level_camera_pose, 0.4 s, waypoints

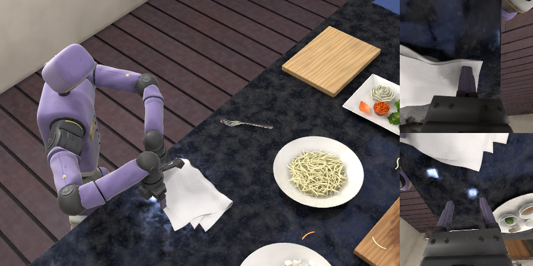R -213 1287 861, -1 100 0, 72 0 -69, 50. L -228 1424 1058, -1 100 0, -37 0 93, 0. Camera 1440, -5 75 65, 100 6 0
R447822465499600500572500431050 L443856514499600500463500593000

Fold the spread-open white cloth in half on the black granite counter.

L443851514500600500463500593004
